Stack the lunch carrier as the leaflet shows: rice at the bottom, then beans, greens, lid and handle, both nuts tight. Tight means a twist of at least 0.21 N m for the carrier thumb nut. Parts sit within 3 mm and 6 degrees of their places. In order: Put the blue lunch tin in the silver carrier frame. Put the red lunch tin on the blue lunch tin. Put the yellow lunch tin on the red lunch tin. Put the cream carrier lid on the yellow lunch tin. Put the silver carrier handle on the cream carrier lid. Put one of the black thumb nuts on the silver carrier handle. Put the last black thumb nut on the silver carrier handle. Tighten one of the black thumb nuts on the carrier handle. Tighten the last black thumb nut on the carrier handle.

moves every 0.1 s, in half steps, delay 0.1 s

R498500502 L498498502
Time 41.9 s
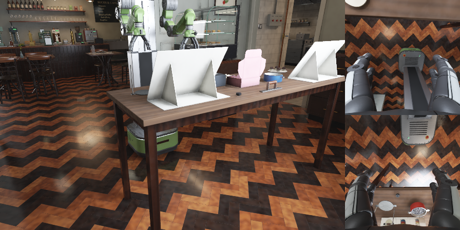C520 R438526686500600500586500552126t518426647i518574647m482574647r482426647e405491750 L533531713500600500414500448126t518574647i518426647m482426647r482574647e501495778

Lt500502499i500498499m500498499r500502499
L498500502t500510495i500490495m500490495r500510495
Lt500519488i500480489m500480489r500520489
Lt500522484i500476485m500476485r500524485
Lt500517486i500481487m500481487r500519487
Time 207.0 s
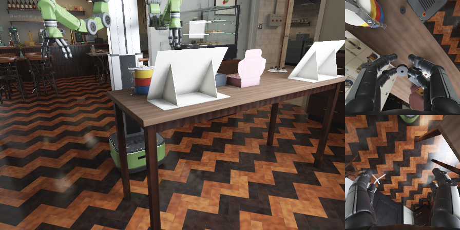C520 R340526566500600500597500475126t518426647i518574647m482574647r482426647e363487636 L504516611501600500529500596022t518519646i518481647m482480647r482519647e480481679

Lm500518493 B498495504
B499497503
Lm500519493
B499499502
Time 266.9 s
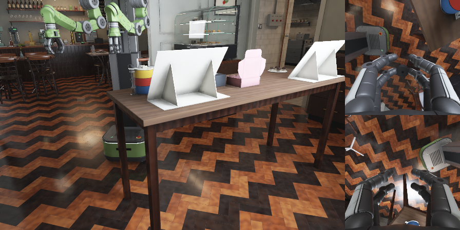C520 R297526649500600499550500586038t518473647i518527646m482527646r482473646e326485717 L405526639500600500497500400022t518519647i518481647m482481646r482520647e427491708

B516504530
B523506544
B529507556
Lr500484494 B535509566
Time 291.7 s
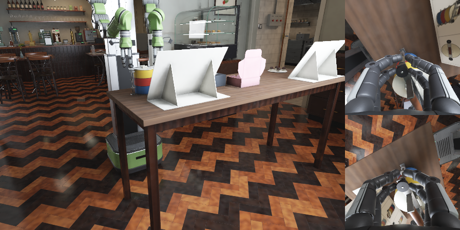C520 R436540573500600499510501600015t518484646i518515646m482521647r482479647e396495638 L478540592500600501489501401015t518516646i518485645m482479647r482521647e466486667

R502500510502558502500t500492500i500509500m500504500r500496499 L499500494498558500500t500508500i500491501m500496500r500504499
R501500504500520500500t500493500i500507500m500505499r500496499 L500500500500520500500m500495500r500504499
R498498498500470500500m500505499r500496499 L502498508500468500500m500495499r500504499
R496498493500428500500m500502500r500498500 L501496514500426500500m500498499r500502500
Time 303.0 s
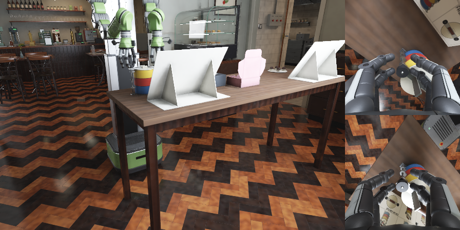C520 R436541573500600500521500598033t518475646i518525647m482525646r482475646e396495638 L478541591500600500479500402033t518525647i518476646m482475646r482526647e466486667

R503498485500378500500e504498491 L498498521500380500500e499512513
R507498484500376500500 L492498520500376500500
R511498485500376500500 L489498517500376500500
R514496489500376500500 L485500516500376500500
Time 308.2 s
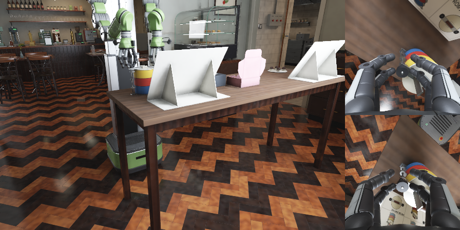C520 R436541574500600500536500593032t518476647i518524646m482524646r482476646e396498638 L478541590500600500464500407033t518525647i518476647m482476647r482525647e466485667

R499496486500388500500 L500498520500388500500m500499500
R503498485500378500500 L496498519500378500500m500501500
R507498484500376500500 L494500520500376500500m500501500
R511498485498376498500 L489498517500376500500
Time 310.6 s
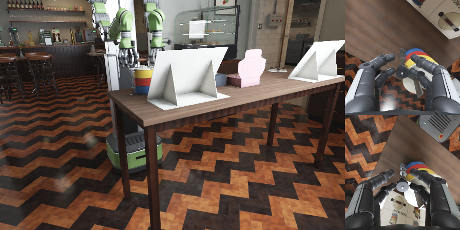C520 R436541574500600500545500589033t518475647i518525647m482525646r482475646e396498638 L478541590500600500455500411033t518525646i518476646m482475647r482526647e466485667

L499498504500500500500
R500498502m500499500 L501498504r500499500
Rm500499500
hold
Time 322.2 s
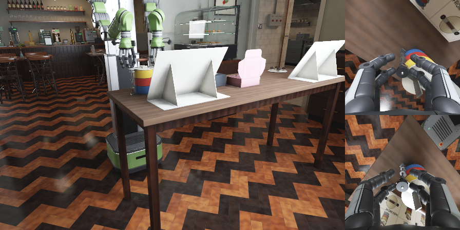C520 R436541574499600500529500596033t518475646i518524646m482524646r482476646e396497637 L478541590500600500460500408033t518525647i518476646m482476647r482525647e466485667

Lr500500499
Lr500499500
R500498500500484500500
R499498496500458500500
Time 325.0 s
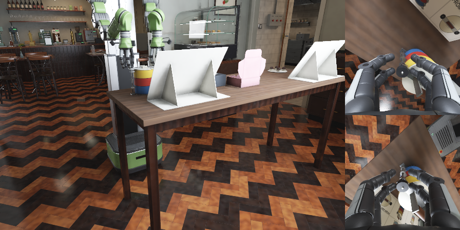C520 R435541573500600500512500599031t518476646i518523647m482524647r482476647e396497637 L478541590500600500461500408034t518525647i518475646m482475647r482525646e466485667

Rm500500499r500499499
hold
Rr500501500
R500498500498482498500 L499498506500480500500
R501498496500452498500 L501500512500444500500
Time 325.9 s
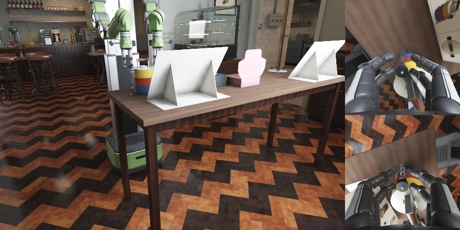C520 R436541570500600500459500591034t518475647i518525647m482525646r482475647e397493635 L478541593500600500524500403034t518525647i518475646m482475647r482525646e466489670

R510498492500396500500 L488498519500380500500
R513498493500396500500 L487498515500378500500
R513498495500402498500t500505500i500495500m500495500r500506500 L484500512502386500500t500494500i500505500m500506500r500495500
R512498499500412498500t500511500i500489500m500490500r500511500 L485498507502398500500t500489500i500511500m500511500r500489500
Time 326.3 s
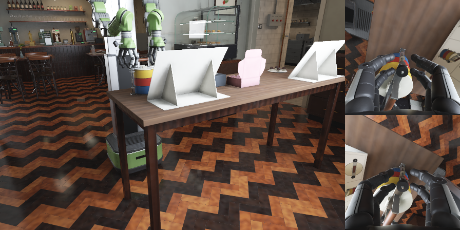C520 R438541568500600500408500540033t518475647i518525647m482525646r482475647e398490633 L476541596500600500589500455034t518525647i518475646m482475647r482525646e465493672

R508498500498438498500t500504499i500494499m500495499r500506498 L489498504500426500500t500496499i500506499m500506499r500494499
R504498501498470500500t500510495i500484493m500483493r500518492 Lt500490495i500516493m500520492r500483493
Rt500517491i500473486m500469485r500531484 L500498498500490500500t500483490i500527485m500535482r500469484
R500498500500498500500t500522488i500468481m500462478r500538478 L502498498500498500500t500477488i500532481m500542476r500462478
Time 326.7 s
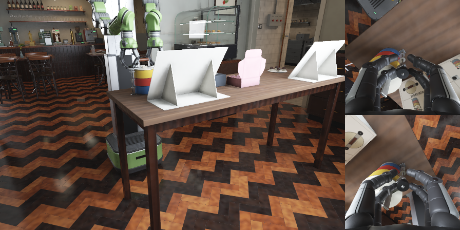C520 R440541568500600500400500504007t518487643i518510643m482521646r482481646e399489633 L474541597500600500600500495007t518513644i518490643m482479647r482520646e464494672

Rt500509496i500487493m500469485r500530485 Lt500491496i500513494m500529485r500471486
R498496502500504498500t500511494i500485491m500464481r500534481 L498494500498504500500t500488494i500515492m500531482r500466482
R495496503500526500500t500513493i500484490m500463479r500536479 L500494500498526500500i500517491m500532482r500465481
R489496504500558500500i500483490m500462479 L506494499498558500500t500487493i500517490m500533481r500465480
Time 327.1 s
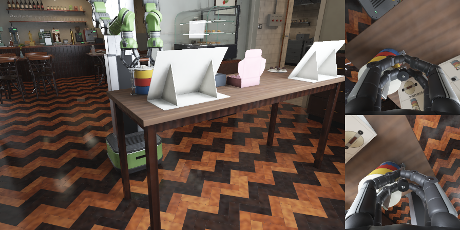C520 R440541568500600500400500504000t518492641i518502639m482520646r482482645e399489633 L474542597500600501600500496000t518508641i518497639m482485644r482518645e464494672

R487496505500582500500 L509494496500582500500
R485496507500592500500m500464480 L511494496500590500500
R488496509500590500500 L509494494498588500500m500532481
R488496511500584500500 L507496494498584500500
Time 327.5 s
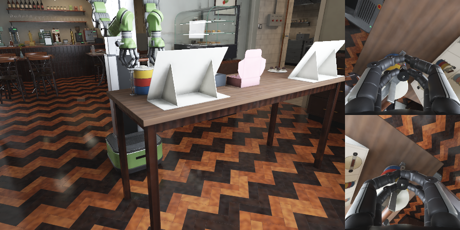C520 R438541569500600499419500559000t518492641i518502639m482517645r482484645e397492635 L477542596500600501583500444000t518508641i518498639m482486644r482518645e465492671

R490496510500566500500m500466481r500534480 L503494495498568500500
R493496508500542500500t500516492i500481489m500470483r500531482 L499494496498544500500t500483492i500520489m500526485r500471484
R499496506502520500500i500481489 L498498500500520500500i500520488m500521488r500476487
Rt500516493m500470482 Lt500508505i500489508m500489508r500510507
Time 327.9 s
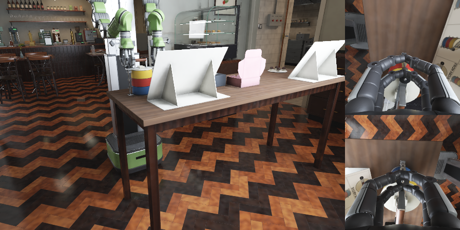C520 R436541570500600499447501585000t519494640i518500638m482509642r482492643e397494635 L478541595500600500555500417000t518507642i518499639m482498639r482505640e466491670

Rt500517491i500479487m500469480r500531479 Lt500504504i500492507m500493507r500506506
R501498504t500518491r500532479 Lt500501503i500494506m500496505r500504505
Rm500468480 Lt500497501i500501502m500502501r500502503
Rt499519490i500478486r500532478 Lt500495500i500504500m500505500r500500502
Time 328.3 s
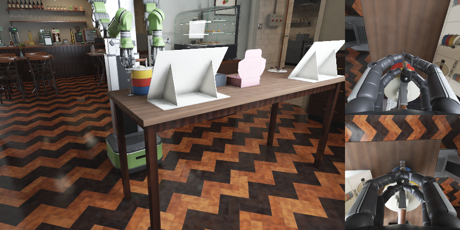C520 R436541570499600499450500587000t519494642i518500640m482508644r482493644e397493635 L478541595500600500553500415003t518511647i518491647m482491647r482506645e466490670

Lt500502500i500496500m500497500r500506502
R501498504502500498500t499513493i500484491m500475485r500525484 L499504504t500506500i500493500m500494500r500510502
R501498504501500496500t499501500i500500501m500491496r500508496 L501502506t500501500i500497500m500499499r500507502
Rt499487504i500519506m500510502r500488502 L503502505t500504500i500495500m500495500r500514503
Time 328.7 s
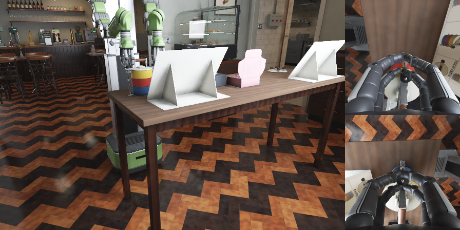C520 R436541570499600499450500587000t519494642i518500640m482508644r482493644e397493635 L478541595500600500553500415005t518511647i518490647m482489647r482507645e466490670

R501498504t500490504i500517507m500508502r500491502 L505498503t500502500i500497500m500498500
Rt500486503i500525507m500513502r500485502 Lt500508500i500492500m500492500r500514500
Rt500488501i500529505m500517501r500485501 Lt500511500i500488500m500488500
R501496504t500487500i500522501r500486500 Lt500514500i500485500m500485500r500510499
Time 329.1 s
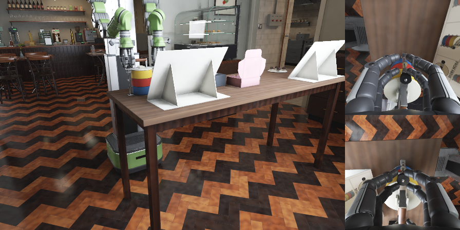C520 R436541570501600500450501587022t519481646i518519647m482519646r482481647e397494635 L478541595500600500553500415018t518518647i518483647m482484647r482523647e466490670

Ri500508500m500508500
R498498502t500496500i500499499r500496500 L499500504r500503500
Lr500501500
hold
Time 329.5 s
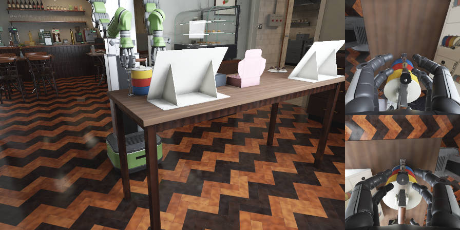C520 R436541570501600500450501587045t518470646i518532647m482530647r482470647e397493635 L479541595500600500553500415043t518529647i518471647m482471647r482530647e466491671

hold
Ri500499500
L500496502
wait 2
L499500504
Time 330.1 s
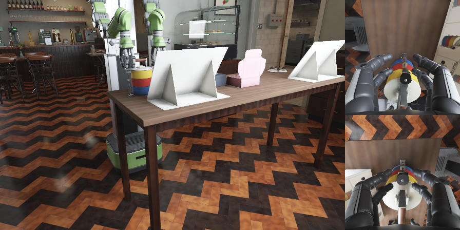C520 R436541570501600500450501587044t518470646i518530646m482530647r482470647e397493635 L479541595500600500553500415043t518530647i518470647m482470647r482530647e466490671

hold
hold
hold
R501498504500496500500 L497500497500498500500
R501498504500490500500 L494502489500492500500
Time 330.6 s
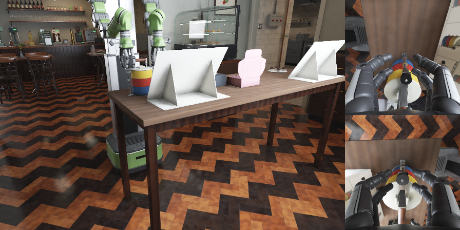C520 R436541570501600500450501586044t518470646i518530646m482530647r482470647e397493635 L478541595500600500553500415043t518530647i518470647m482470647r482530647e466490670

R501500504500482500500 L488502484500486500500
R499500504500478500500 L482502483498480500500
R499500504500472500500 L476498483498474500500
R499500504500468500500 L474498485500472500500
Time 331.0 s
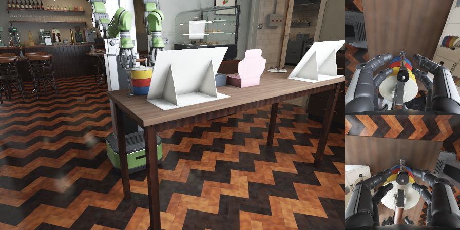C520 R436541570501600500439500579044t518470646i518530646m482530647r482470647e396493635 L476542592500600500562500422043t518530647i518470647m482470647r482530647e465489667

R501500504500470500500 L477498487500474500500
R500498502500474500500 L481498488498478500500
R500498502500482500500 L488498490498484500500
R498498502500490500500 L495498495500490500500
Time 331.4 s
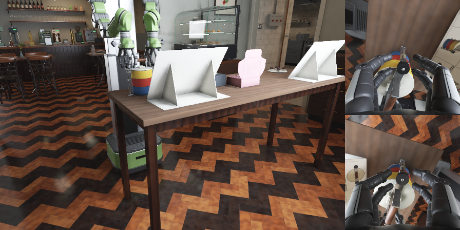C520 R436541570501600501424500565044t518470646i518530646m482530647r482470647e397492635 L471542588500600500575500434043t518530647i518470647m482470647r482530647e463488665

L498498500500494500500
R498498502500498500500 L498498502
hold
R501498504
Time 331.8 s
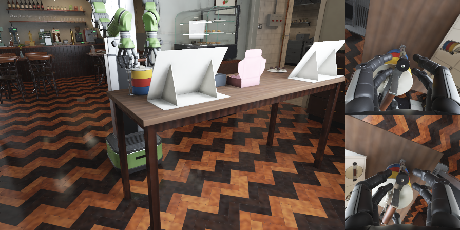C520 R436541570501600501422500563044t518470646i518530646m482530647r482470647e396492635 L470542587500600500577500437043t518530647i518470647m482470647r482530647e463488664

hold
hold
R498498500498502500500t500503500i500497500m500497500r500503500 L503496503t500497500i500503500m500503500r500497500
R498498500498502502500t500508500i500492500m500492500r500508500 L505494503t500496499i500504499m500505499r500495499
R498498500498502502500t500512500i500488500m500488500r500512500 Lt500487496i500518495m500518495r500482495
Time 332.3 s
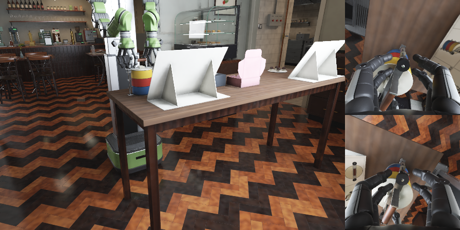C520 R436541570501600500423500563040t518472646i518529646m482529647r482471647e397492635 L471542587500600500577500437041t518528647i518471647m482472647r482529647e463488664

R498500502t500503499i500496499m500495499r500505499 Lt500496500i500504500m500504500r500496500
Rt500512496i500482494m500482494r500518494 Lt500497501i500502501m500502501r500498501
Rt500503500i500497500m500496500r500504500 Lt500499502i500500502m500500502r500500502
Rt500506499i500491498m500491498r500509498 Lt500496501m500503501r500497501
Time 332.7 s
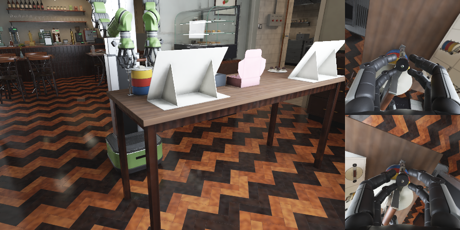C520 R436541570500600500423500564014t518484644i518514644m482514644r482486644e397492635 L471541587500600500577500437027t518521646i518479646m482479646r482521646e463487664

Rt500513495i500481492m500480491r500519491 Lt500496500i500504500r500496500
Rt500521490i500471485m500470484r500529484 Lt500491497i500512496m500512496r500488496
Rt500496503i500506504m500505504r500495504 Lt500483493i500524490m500524489r500476490
R500494502t500496504i500504505m500505505r500496504 Lt500477488i500532483m500532482r500468483
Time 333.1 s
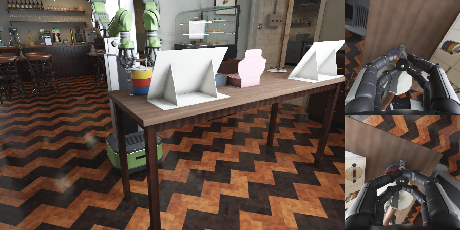C520 R436542570500600500423500564000t519494642i518505642m482503641r482494642e397492635 L471541587500600500577500437009t518513645i518487644m482487645r482512644e463487664

Rm500504505r500497504 Lt500478488i500530482m500532481r500469481
Rt499501502i500499502m500499502r500502502
Rt499503501i500496501m500497501 Lt499484491i500527483r500471482
Rt500504500i500495500m500496500r500505500 Li500527483m500526483
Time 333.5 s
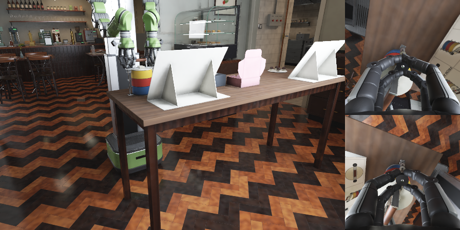C520 R436541570500600500423500564004t519489647i518510647m482508647r482490647e397492635 L471542588500600500577500437000t520501640i518496641m482498641r482505642e463488664

Rt500506499i500495499r500506499 Lt499485492
Rt500507497i500490496m500491496r500510496 Lt499485491i500528482m500526482r500471481
Rt500517491i500475486m500475486r500525486
Rt500526484i500462474m500463474r500538474 Lt498484491i500530481m500527482r500470481
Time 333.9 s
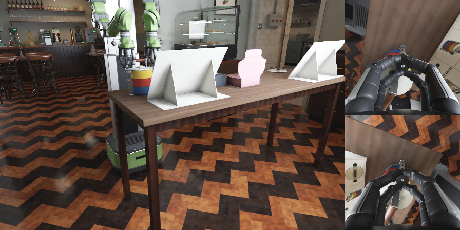C520 R436541570500600500423500564000t519492647i518508647m482507647r482492648e397492635 L471542587500600500577500437000t520500641i518495642m482499642r482505642e463488664

R500500502t499526483i500461471m500461471r500540471
Rt498522486i500463473m500467475 Lt498484490i500531479m500527481r500469480
Lt497483489i500533478m500528480r500468479
Ri500462472 Lr500468478
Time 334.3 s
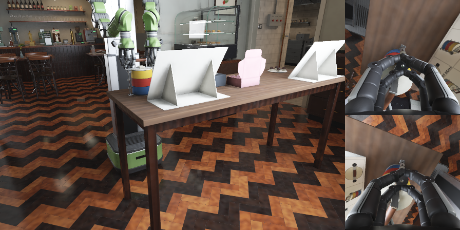C520 R436541570500600500423500564000t521499643i518505647m482500644r482495646e397492635 L471541587500600500577500437000t521500642i518494644m482498643r482504644e463487664

Ri500462471
R498498502500502500500i500462471m500467475 L503500503500504498500i500534477m500529479
R498498502500516500500 L503500503500516498500t498483489
R498498502500530500500 L501500504500530500500
R498498502500538500500 L501500504500538500500r500467477
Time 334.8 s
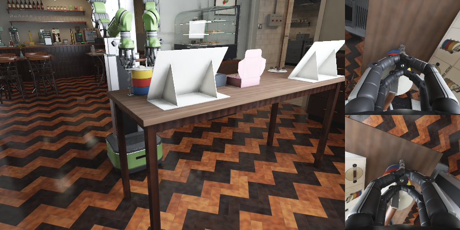C520 R436541570500600500427500569000t521500643i518506647m482501644r482495646e397493635 L471541587501600500573500431000t521499641i518493645m482499643r482505644e463487664

R498498502500538500500i500461470 L503500503500538500500i500535476m500529479
R498498502500526500500 L503500503500526500500i500536475
Lt498508506i500498501m500495504r500503502
Lt498507504i500505499m500498502r500497499
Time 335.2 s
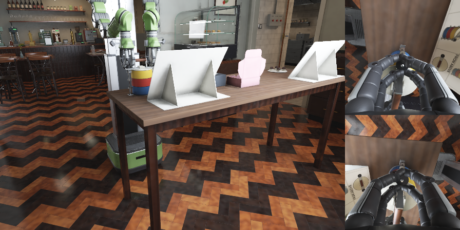C520 R436541570500600500442500582000t521500643i518507648m482501644r482495646e397493635 L471541587500600500557500418000t520498641i518493645m482500642r482506645e463487664

Lt498496498i500520490m500513493r500481490
Lt498485490i500534479m500526482r500467479
Lt498482487i500537473m500529477r500463474
R498498500498504500500 L501502506500504500500t498483488i500536474m500529478
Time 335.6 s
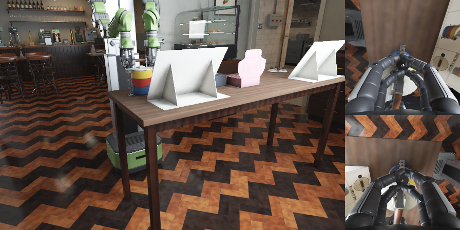C520 R436541570500600500443500582000t521500643i518507648m482501644r482496646e397493635 L471541587500600500557500418000t520498642i518493646m482500643r482507645e463487664

R498498500498516500500 L501502506500516500500t498484489
R498498500500530500500 L501502506500530500500
R498498500500538500500 L503502505500538500500t498483489i500538473
R498498500500538500500 L503502505500538500500
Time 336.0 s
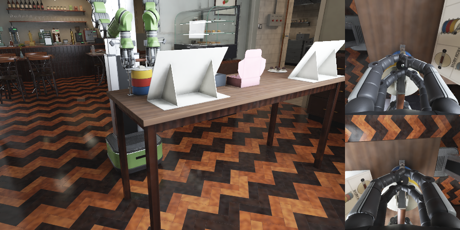C520 R436541570500600500458500591000t520501642i518506647m482501644r482495646e397494635 L471541587500600500542500409000t520497641i518493646m482501642r482507646e463486664

R500498502500526500500t498516490i500463473m500469478r500535475 L501502506500526500500r500463474
Rt498517489i500461471m500467476r500537473
Rt499516489i500460470m500466475r500538471 L501500504
Rm500467475 Lt499487491
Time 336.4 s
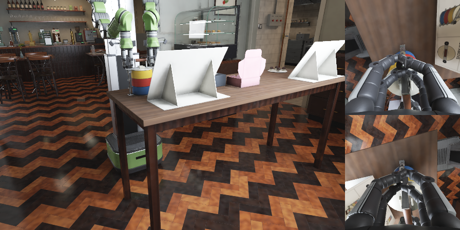C520 R436541570500600500468500595000t520503641i518506648m482501644r482494647e397494635 L471541587500600500531500405000t520496640i518493647m482502641r482508646e463486664

Lm500527481
Lr500462473
Rm500467476r500538472 Lt499487492i500537473m500526481r500462473
Rt499505496i500472481m500479486r500527482 Lt499496497i500526483m500515490r500473483
Rt499485503i500499494m500505498r500501495 Lt499516504i500501495m500491501r500498495
Rt499474506i500519499m500524502r500481499 Lt499526506i500483499m500473505r500516499
Ri500520499m500526503r500477500 Lt499526507i500481500m500470506r500518500
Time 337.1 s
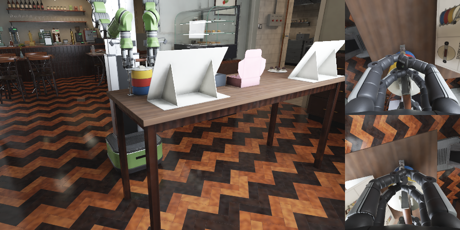C520 R436541570499600500468500595000t520498639i518511646m482507643r482491645e397494635 L471541587500600500532500405000t519503640i518489645m482497641r482512645e463486664

Rt499469508i500517501m500524503r500476501 Lt499529507i500482502m500468506r500519502
Rt498475504m500511501r500483500 Lt499514502i500491501m500483502r500509501
Rt498479502m500503500r500488499 Lt500505500i500497500m500496500r500502500
Rt498486501 Lt500499500m500502500
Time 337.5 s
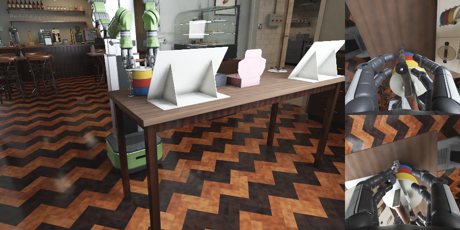C520 R436541570499600500469500595043t519468646i518528647m482528646r482465646e397494635 L471541588500600500531500405042t518530647i518472647m482468647r482529647e463486664

R500502502t499503500i500493498m500494499r500506499 Lm500503500
Rt499518497i500480494m500480495r500524496 Lm500502500
Rt499529491i500467486m500468487r500538488
Rt499531488i500468484m500467483r500540484 Lm500501500
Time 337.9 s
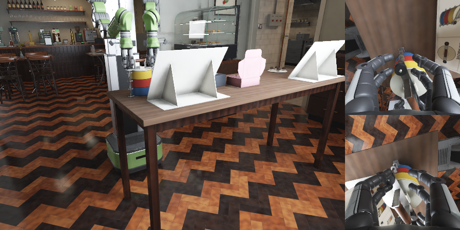C520 R436541569499600500469500595012t519481644i518509641m482510641r482482642e397494635 L471541587500600500531500405040t518528647i518472647m482471647r482528646e463486664

Rt499514495i500488495m500487494r500521492
Rt499497502i500507505m500506504r500502501
Rt499493503i500512506m500511506r500497503
Rt499491503i500515506m500513506r500493504
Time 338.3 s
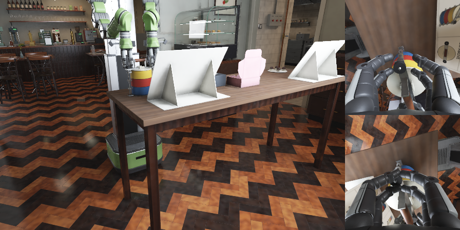C520 R436541570500600500469500595001t519488642i518506640m482507640r482490641e397494635 L471541587500600500531500405040t518528647i518472647m482472647r482528646e463486664

Rt499490503i500513504m500512504r500491503
Rt499490503i500510503m500510503r500491503 L503500503
Rt499492502i500508502m500508501r500492502 L503500503
Rt499493502m500506501r500492502
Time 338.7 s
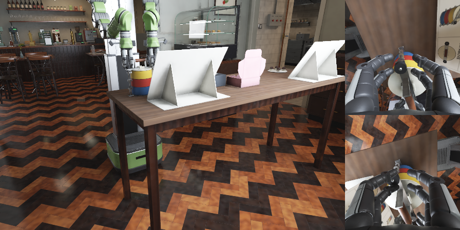C520 R436541570500600500469500595021t520481644i518519645m482519645r482484644e397494635 L471541588500600500531500405040t518528647i518472647m482472647r482528646e463486664

Rt499494502i500505501m500504501r500492502
Rt499495501m500503501r500492502
R500500502t499495501i500503501m500503501
R500498502r500492502
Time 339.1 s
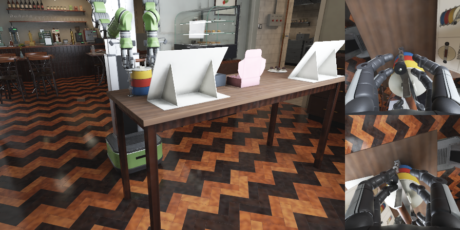C520 R436541570500600500469500595031t520477645i518525646m482525646r482481644e397494635 L471541588500600500531500405040t518528647i518472647m482472647r482528646e463486665

R502496502t499496501i500502500
R502494500m500501500 L500498502
R502490500i500501500
R500488502498500498500m500501500
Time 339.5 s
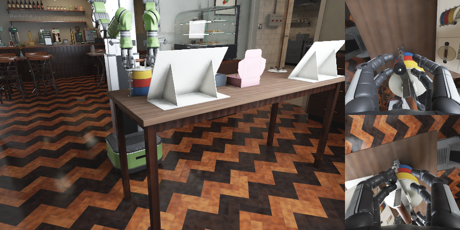C520 R436541570500600500469499595035t520475646i518526646m482526646r482479645e397494635 L471541588500600500531500405040t518528647i518472647m482472647r482528646e463486665

R500484502t498498500
R500480502
R500476500
R499478504
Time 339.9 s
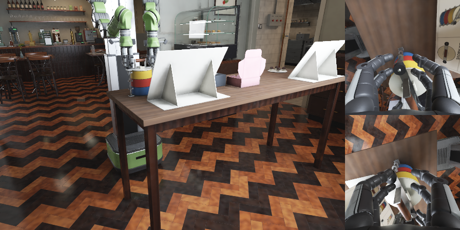C520 R436538570500600499469501595038t519472646i518527646m482527646r482475646e397493635 L471541588500600500531500405040t518528647i518472647m482472647r482528646e463487665

R499488504i500501500m500501500r500498500
R500490502
hold
R501496504
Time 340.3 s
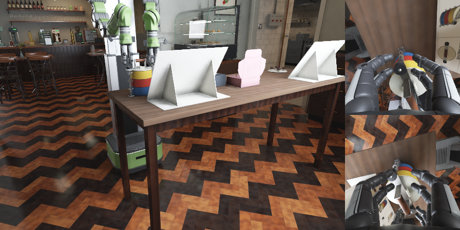C520 R436536570500600499469501595039t518472646i518527646m482527646r482473646e397492635 L471541588500600500531500405040t518528647i518472647m482472647r482528646e463486665

hold
hold
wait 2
R496498491502494500500 L501498506500496500500
R493498479502488502500 L502498510500488500500
